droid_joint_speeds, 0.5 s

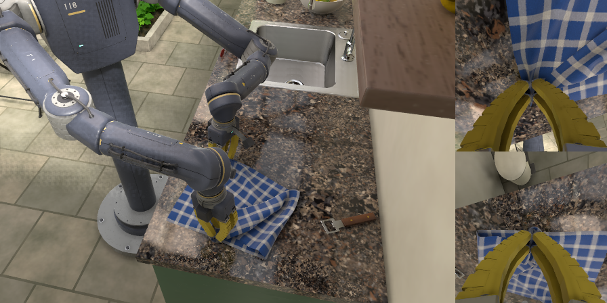R joints 82 0 -90 36 -125 92 -103, 801 -22 31, 12 4 -99, -92 -37 -12, 1. L joints 61 30 -65 100 113 -129 127, 582 149 9, 0 0 -100, 33 -95 0, 3. Camera 1191 -277 837, -55 40 -73, 59 81 0

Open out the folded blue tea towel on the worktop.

[0.00, 0.00, 0.00, 0.00, 0.00, 0.00, 0.00, 0.59, -0.01, 0.00, 0.00, 0.00, -0.01, 0.01, -0.01, 0.61]
